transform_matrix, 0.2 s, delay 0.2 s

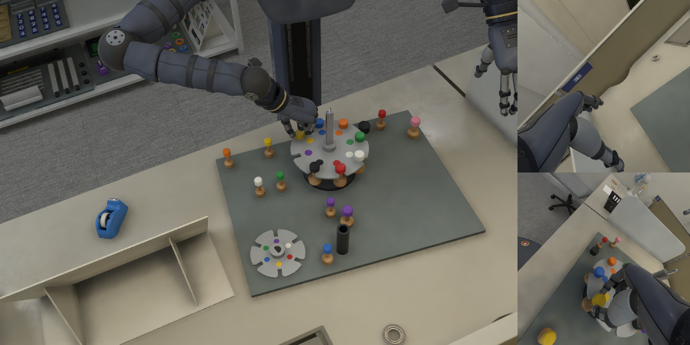R 392 -115 119, 1 -3 -100, 0 100 -3, 11, tips 16 28 124, 16 63 125, 6 45 63, -10 43 56, -22 42 51. L 571 250 302, 0 0 -100, -100 0 0, 96, tips 15 12 123, 21 -106 124, 4 -106 125, -13 -107 122, -28 -104 102. Camera 1249 -313 1045, -63 6 -77, 21 97 -10
right matrix: -1.000 0.001 0.013 0.392 0.001 1.000 -0.028 -0.115 -0.013 -0.028 -1.000 0.119; gripper: 0.011; thumb: 0.016 0.028 0.124; index: 0.016 0.063 0.125; middle: 0.006 0.045 0.063; ring: -0.010 0.043 0.056; little: -0.022 0.042 0.051
left matrix: 0.001 -1.000 -0.001 0.571 -1.000 -0.001 0.000 0.250 0.000 0.001 -1.000 0.302; gripper: 0.096; thumb: 0.015 0.012 0.123; index: 0.021 -0.106 0.124; middle: 0.004 -0.106 0.125; ring: -0.013 -0.107 0.122; little: -0.028 -0.104 0.102

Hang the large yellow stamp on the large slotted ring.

right matrix: -1.000 0.001 0.014 0.393 0.001 1.000 -0.027 -0.115 -0.014 -0.027 -1.000 0.117; gripper: 0.012; thumb: 0.016 0.026 0.124; index: 0.016 0.064 0.125; little: -0.021 0.042 0.051
left matrix: 0.001 -1.000 -0.001 0.570 -1.000 -0.001 0.000 0.250 0.000 0.001 -1.000 0.302
